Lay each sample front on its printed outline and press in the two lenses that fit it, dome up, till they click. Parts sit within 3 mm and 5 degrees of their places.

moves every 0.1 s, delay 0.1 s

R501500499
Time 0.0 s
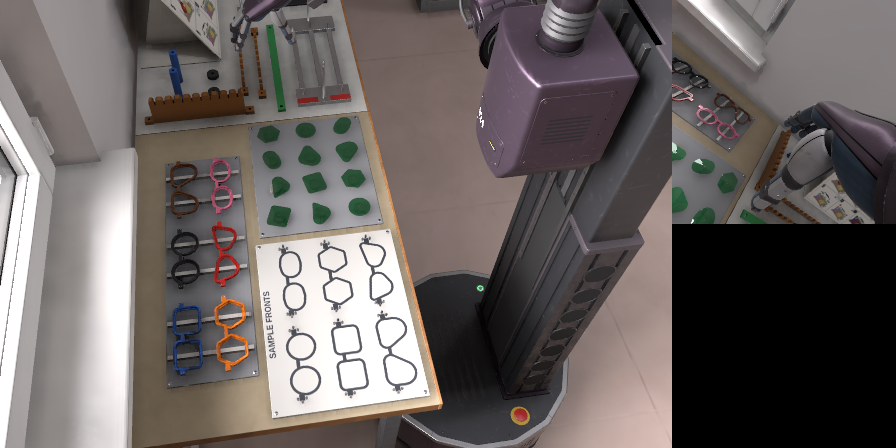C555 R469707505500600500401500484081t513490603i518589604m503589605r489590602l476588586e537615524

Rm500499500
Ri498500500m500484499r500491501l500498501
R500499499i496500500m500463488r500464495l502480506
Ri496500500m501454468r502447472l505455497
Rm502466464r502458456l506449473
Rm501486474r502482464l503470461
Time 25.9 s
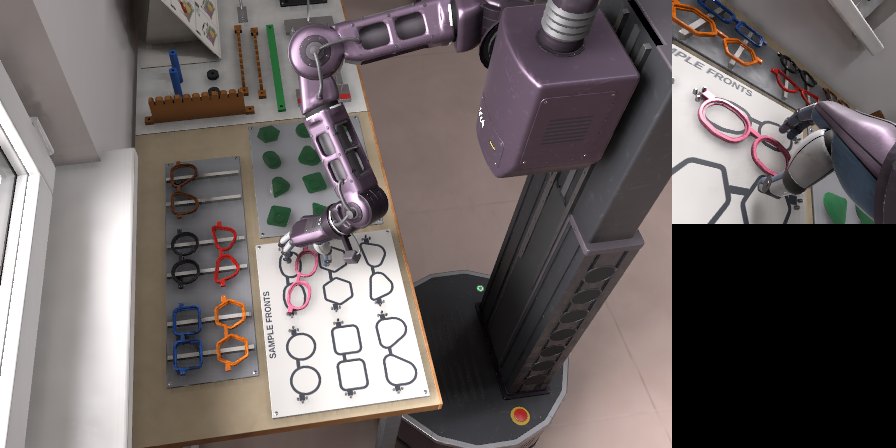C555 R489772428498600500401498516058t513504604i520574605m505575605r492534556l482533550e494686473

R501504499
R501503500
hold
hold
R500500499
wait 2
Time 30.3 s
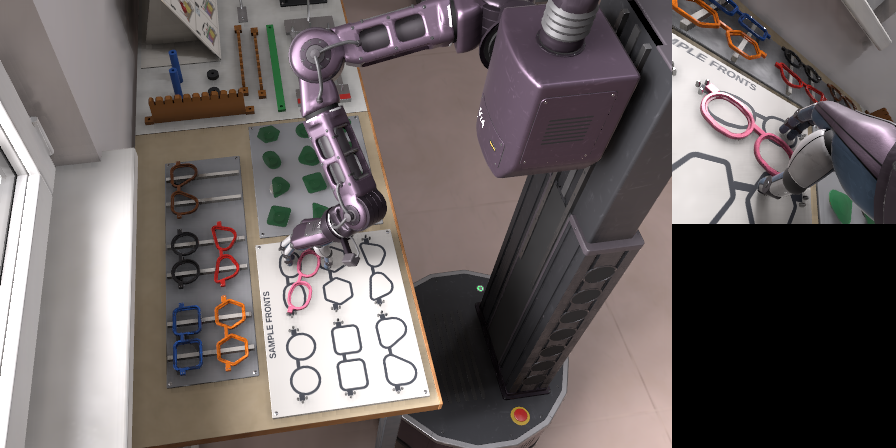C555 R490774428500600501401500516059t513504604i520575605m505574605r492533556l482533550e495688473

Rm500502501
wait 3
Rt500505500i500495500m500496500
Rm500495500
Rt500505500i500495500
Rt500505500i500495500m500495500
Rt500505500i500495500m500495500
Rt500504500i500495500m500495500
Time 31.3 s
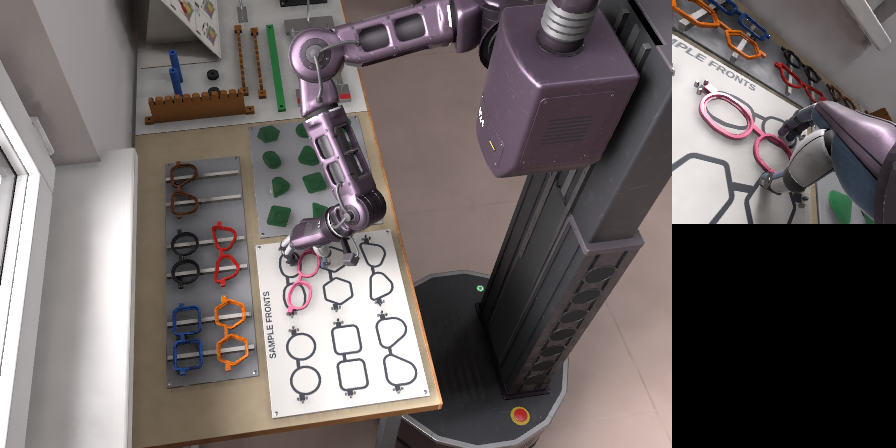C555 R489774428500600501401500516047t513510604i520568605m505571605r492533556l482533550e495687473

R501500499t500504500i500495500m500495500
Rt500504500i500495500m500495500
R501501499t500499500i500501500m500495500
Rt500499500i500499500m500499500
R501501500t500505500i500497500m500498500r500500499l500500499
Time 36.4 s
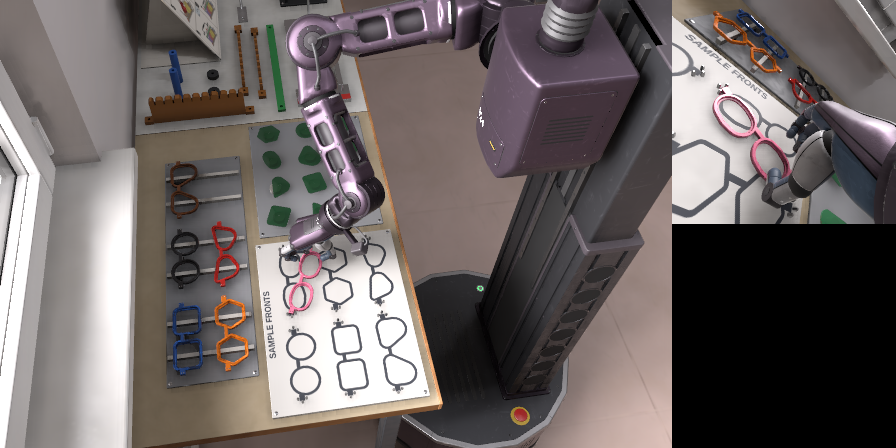C555 R490771426501600501401501487025t513514591i513565591m505537562r491534556l482533550e493683478

R501499496500483500500t500497500i501498500m501500500r500501500l501500500e500506518
R501499496500483500500t500499500i500499500l501500500e501506518
R501500496500483500500t500503499i500498499m500500499r500500499l500500499e501507518
R500499496499483500500t500502500i499500500m499500500r500499500l499500500e502505517
R500500496499483500500t500502500i500497500m500500499r500500499l500500499e502506517
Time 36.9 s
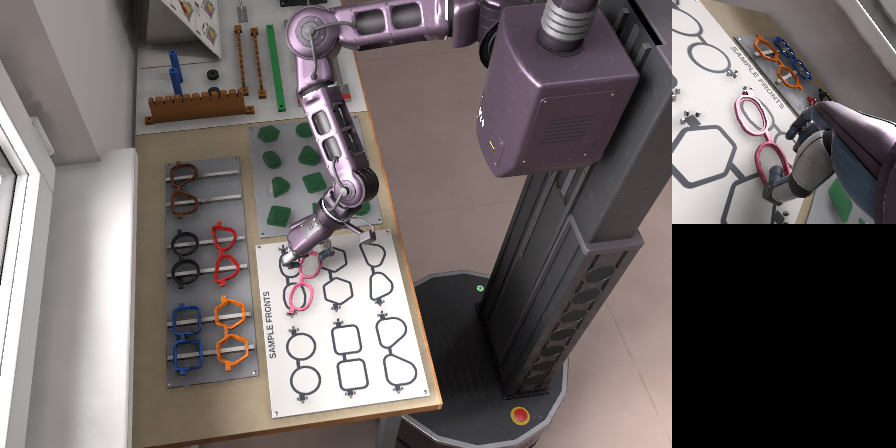C555 R490771424500600501408501461023t513514590i514562591m506537562r492534555l483533550e494686485

R500500496499483500500t500499500i500500501m500500501r500500501l500500501e502505516
R500500496500483500500t500503500i500497500m500500499r500500499l500500499e502505514
R500499496500483500500t500501500i500501500m500500501r500500501l500500501
R500499495500483501500e501498508
R500499495500483501500i500502500e501499508
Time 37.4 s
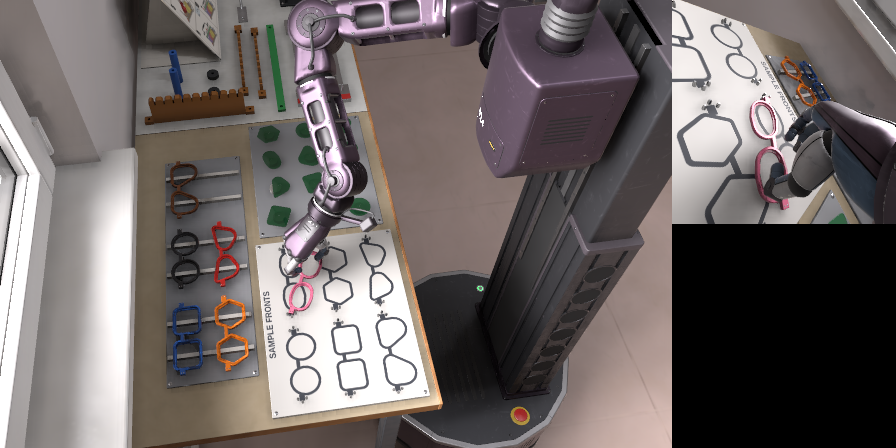C555 R489771422500600501426501433019t513517590i514560591m505537562r492534555l482533550e494687493

R500499496500483500500
R501499496500482500500
R500499495500482500500
R500499495500483499500
R501498495500483500500
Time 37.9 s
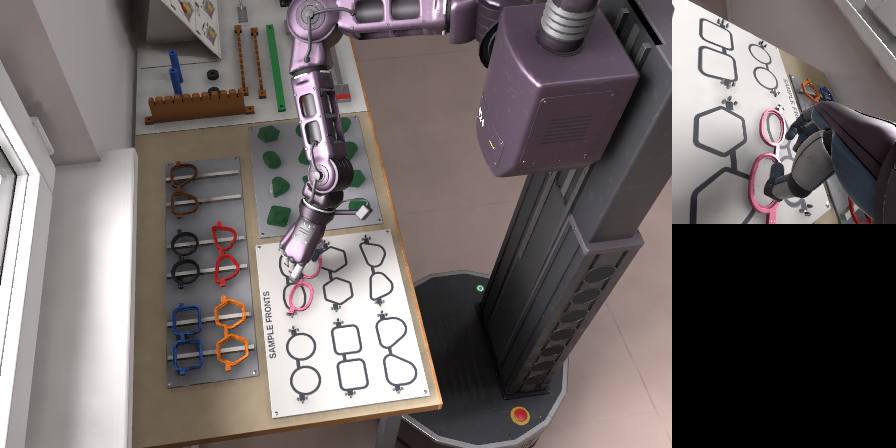C555 R489770421499600501448500414020t513517590i514562591m505537562r492534556l482533550e494685493

R501499496500484500500
R501500496500486500500
R501500497500488500500
R501499498500491500500
R501499498500493500500
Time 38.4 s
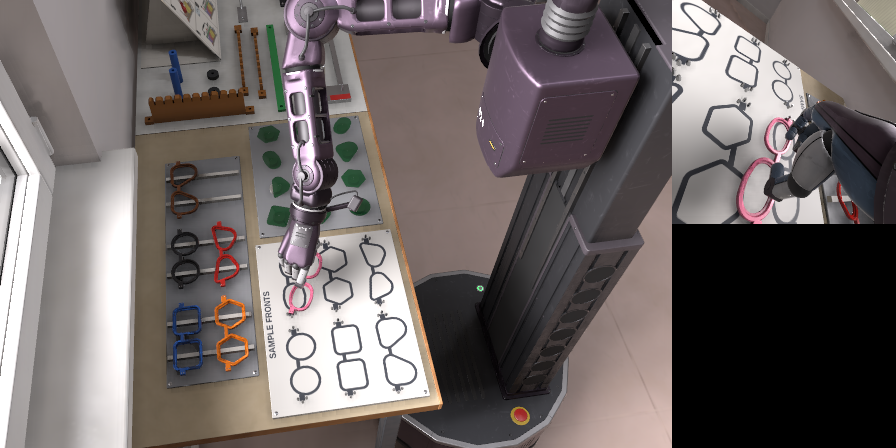C555 R489770419499600501475500403020t513517590i514562591m505537562r492534556l482533550e493678489

R500499498500496500500
hold
hold
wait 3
R502499499
hold
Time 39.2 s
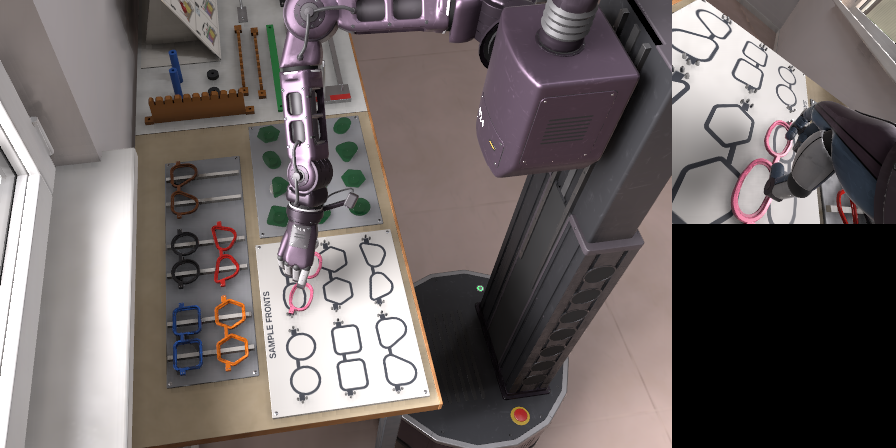C555 R489770418499600500479500402020t513517590i514562591m505537562r492534556l482533550e493677487

hold
hold
R500504499
R500508500
R500511500
R500510500
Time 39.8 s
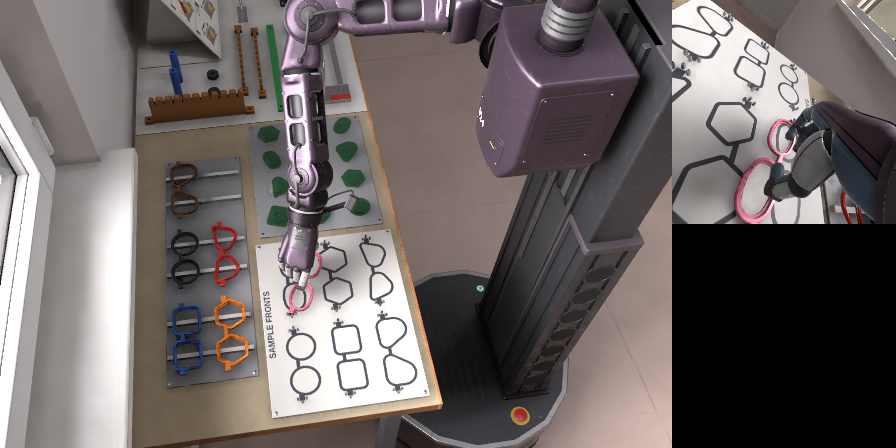C555 R489772418499600500479500402020t513517590i514562591m505537562r492534556l482533550e493679487

R500509500
R500507500
R500505500
R500503500
hold
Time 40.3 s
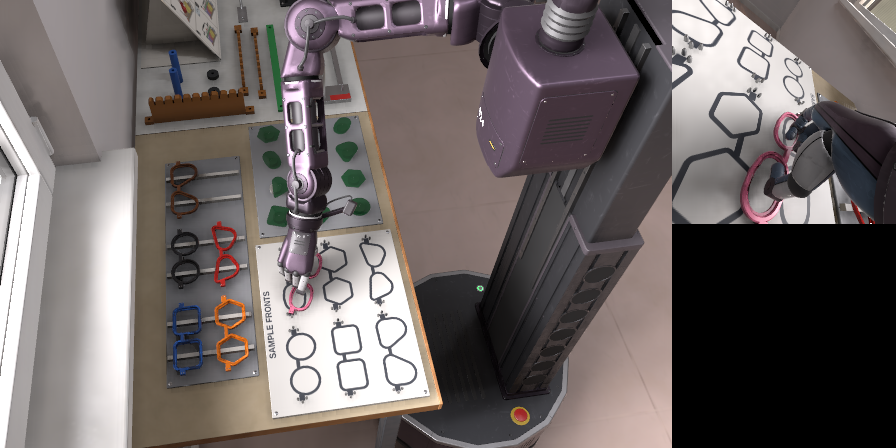C555 R489776419499600500479500402020t513517590i514562591m505537562r492534556l482533550e493683487

R501500499
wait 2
R501500499
hold
R501501500
hold
R501501499
R501501499
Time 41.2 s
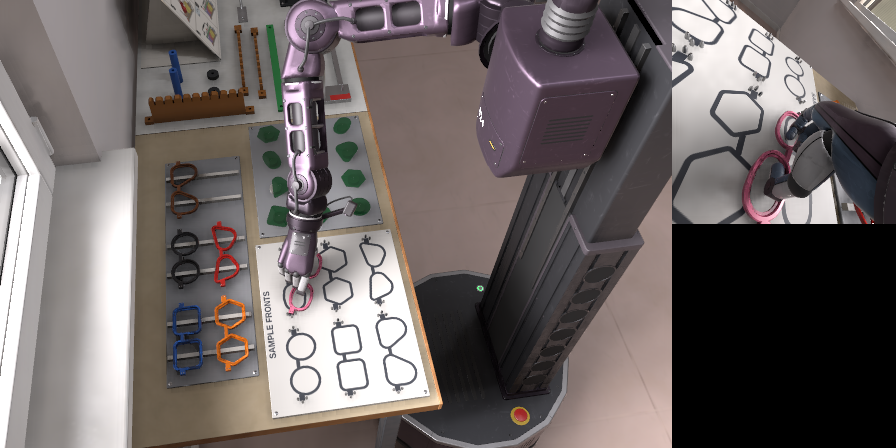C555 R489777419499600500479500402020t513517590i514562591m505537562r492534556l482533550e493684488

R501501499
hold
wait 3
R501501499
hold
R501501499
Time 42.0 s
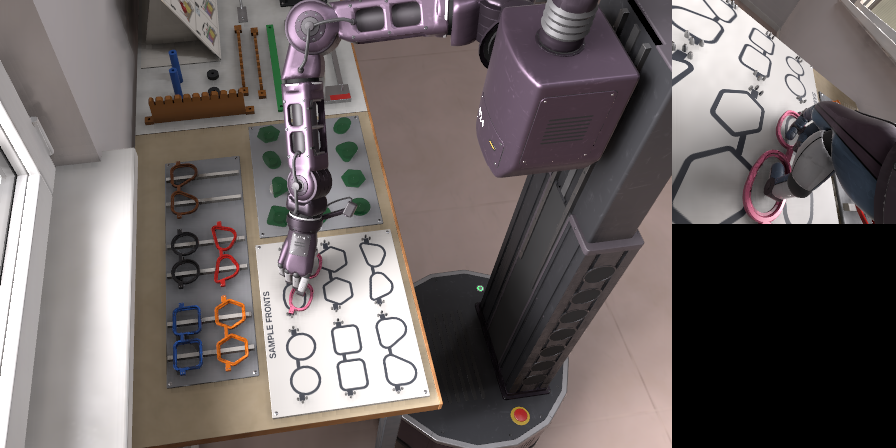C555 R489777419499600500479500402020t513517590i514562591m505537562r492534556l482533550e493684487

R501501500
hold
R501501500
Ri499500501
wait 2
Rt501505500i500496501
hold
Ri501495500
Rt500502500i500495500
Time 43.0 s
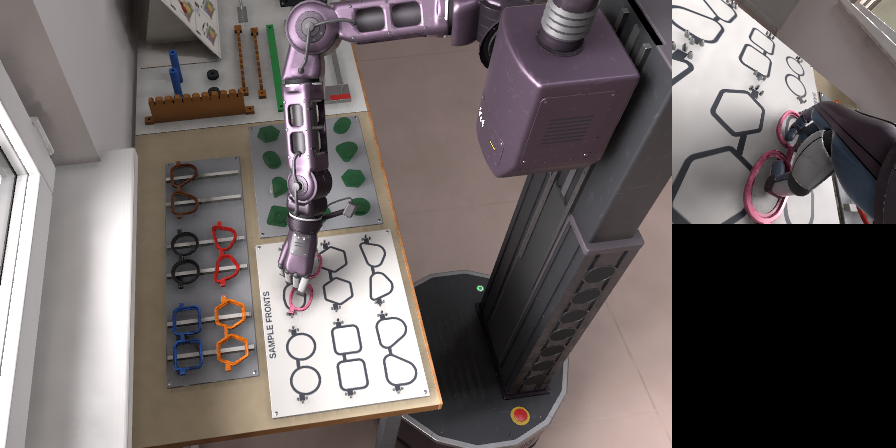C555 R489777419499600500479500402016t514520590i514559591m505537562r492534556l482533550e493685488

Ri500495500
Rt500498500i501496501
R501500499t500496500i501496501
Ri501496500
R501501499i500495500
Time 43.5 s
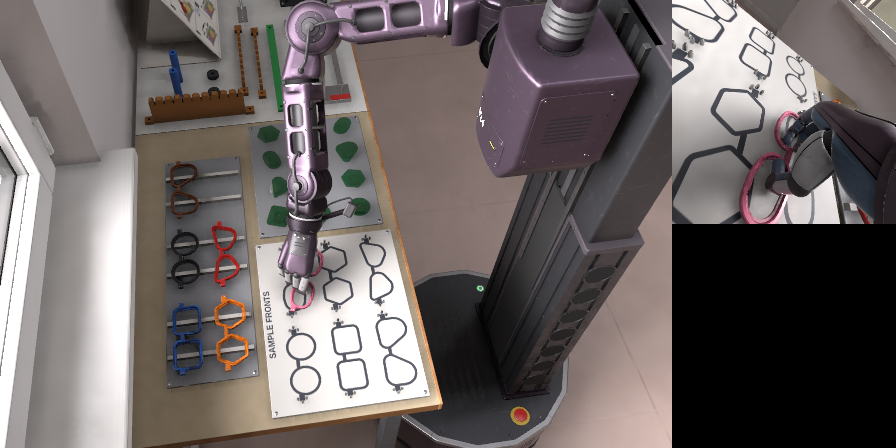C555 R489778419499600500479500402013t514519590i515552592m505537562r492534556l482533550e493685488

Ri500495500
Rt500501500i499500500
Rt500504499i500499499m500500499r500500498l500500499
Rt500505499i500498499m500500497l500500498
Rt500505499i501496499r500500497l501500498
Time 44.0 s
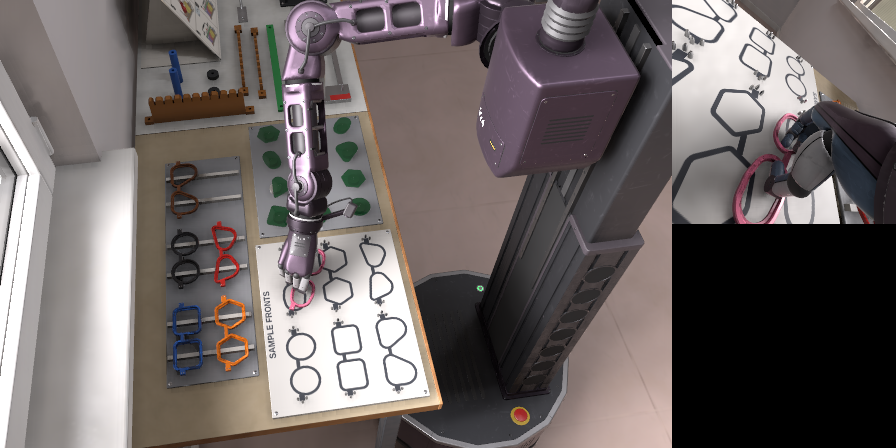C555 R489778419499600500479500402011t514520590i515550591m505537562r492534555l482533550e493685487

R500500499m500500497l501500498
R500499499i501495498m500500497r500500498l501500498
R500497499
R500495499m500500497r500500498l500500498
R501494499t499501499i500496498r500500498
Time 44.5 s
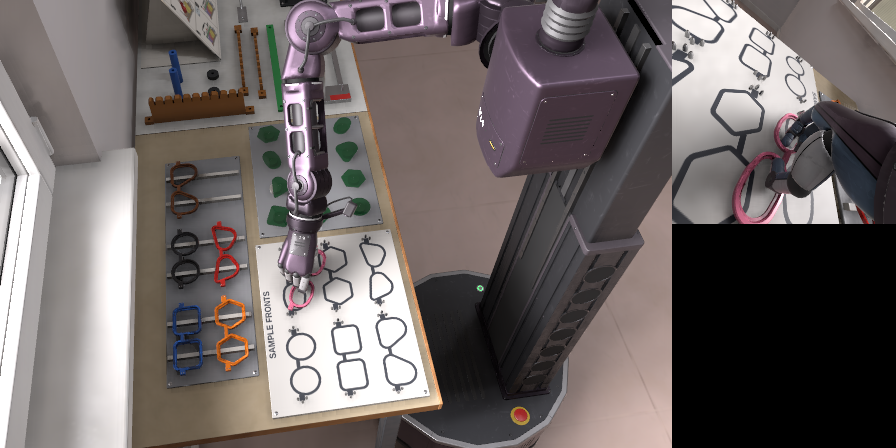C555 R489777419499600500479500402010t515522591i515551592m505537557r492534552l483533547e493684488

R501494499t499500498m500500499r500501498l500501499
R501494499m500500501r500501499
R501495499i501496498r500501500l499501500
hold
hold
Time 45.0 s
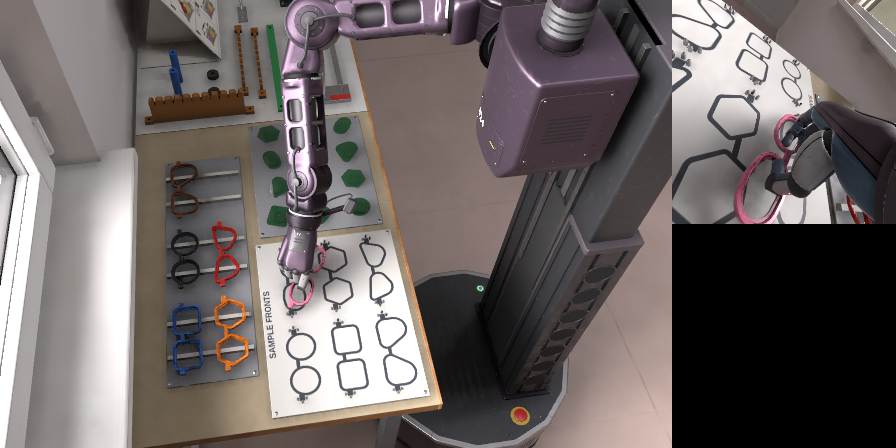C555 R489774419499600500479500402011t514520590i515550592m505537556r492535550l482534545e493682488

hold
R500499499500498500500
R499499499500496500500
R497499498499494500500
R496500498499492500500
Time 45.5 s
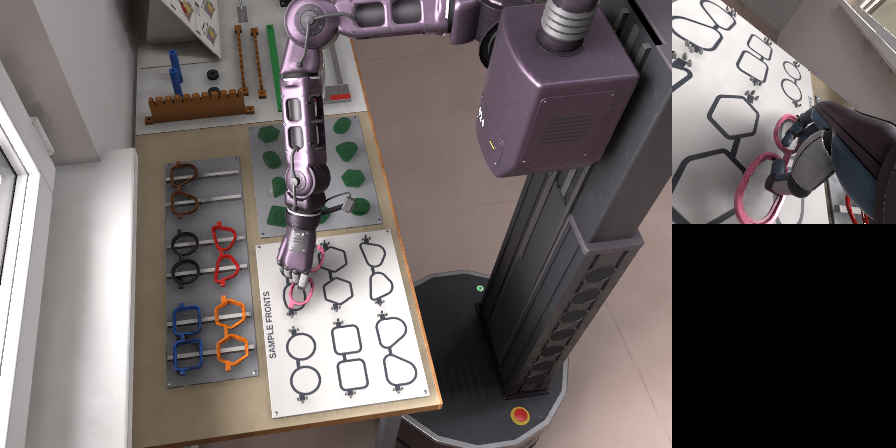C555 R488774419499600500482500402011t514520590i515550592m505537557r492535550l482534546e493681487

R495500498499489500500
R494500498499487499500
R494500498499486499500
R494500498499486500500
R494500498498487500500
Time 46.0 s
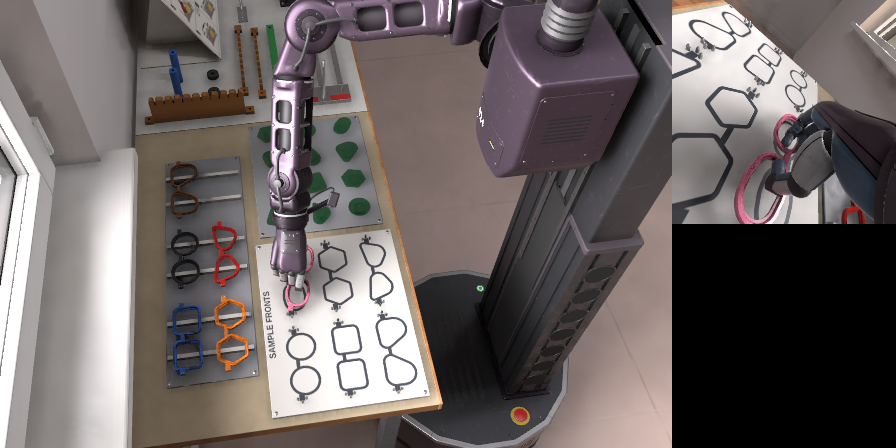C555 R485774418501600498502498400011t514520590i515550592m505537557r492535550l482534546e493678481

R495500498499489500500e501503494
R496500499499492500500
R498500499499493500500
R498500499499495500500t499502500
R499500499500496500500
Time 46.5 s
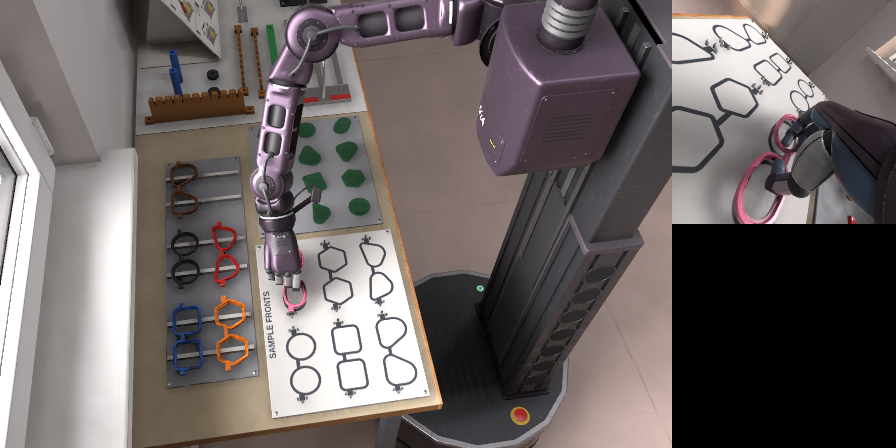C555 R483774417501600496520495402011t514520590i515550592m505537557r492535550l482534546e493679478

hold
Ri501496498
hold
hold
R501501500503501501500e500498499
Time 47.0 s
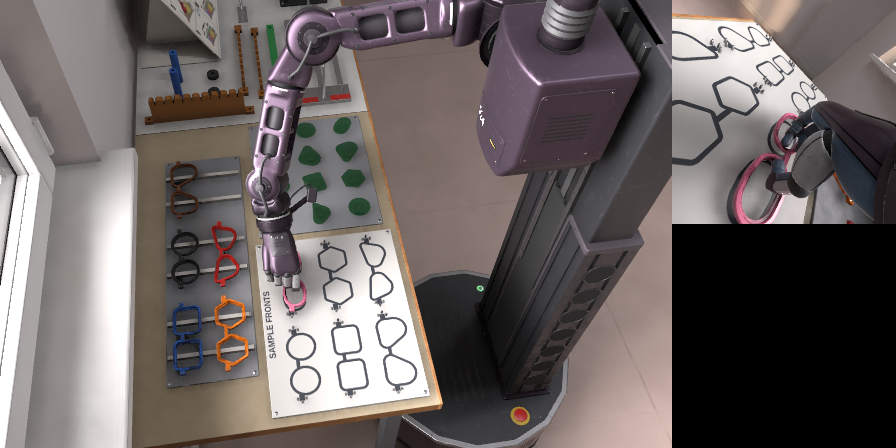C555 R482775417502600496523495403010t514521591i516550592m505537557r492535550l482534546e493680477

R500502500505502502500i500495498m500500499
R500502500504501502500
R500502500r500500499e500502500
R501503500501500500500t500501499i501496498
R501503500m500500501r499500500
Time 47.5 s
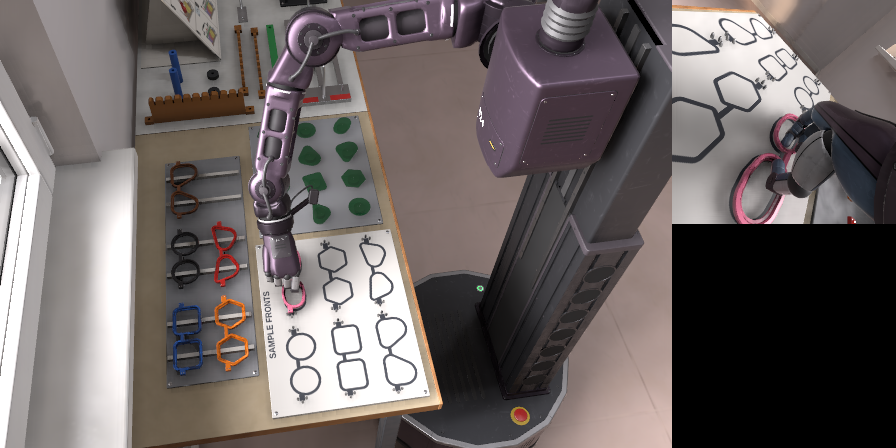C555 R482776418500600501522501402010t514521591i515550592m505537556r492535550l482534546e493679476

R501502499r500500501
Re500504504
hold
hold
R501499500
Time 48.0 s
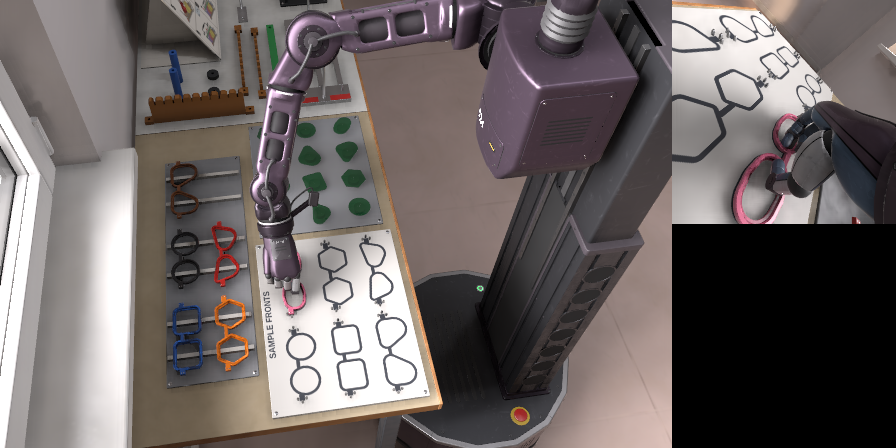C555 R482777417500600501522501402010t514521591i515550592m505537557r492535550l482534546e493681477

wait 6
Ri500498499
Rt500499500i500499500
Rt500498500i500502500
Rt500495500i500504500
R501499500t499492500i499514499m500500501r500500501l500500501
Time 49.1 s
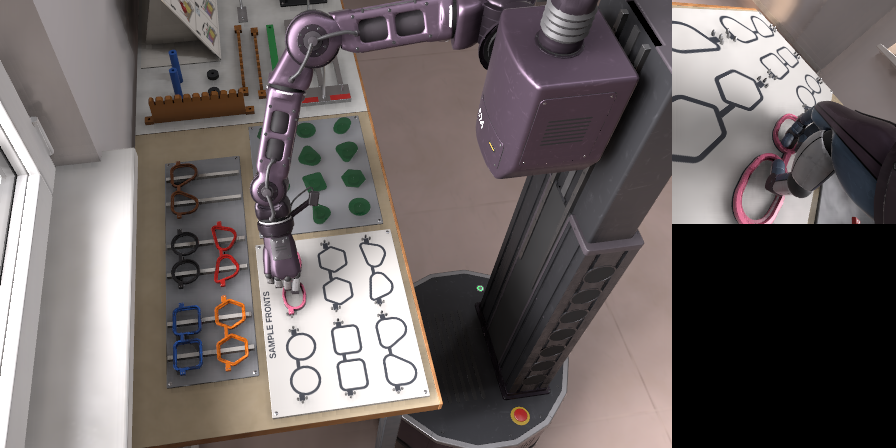C555 R482777418500600501522501402012t514519591i515551592m505537557r492535550l482534546e493681477

Rt499496500m500500503r500499503l500499503
Rt500499500m500500504r500499504
Ri499502500m500500504l500499503
Rr500500502
hold
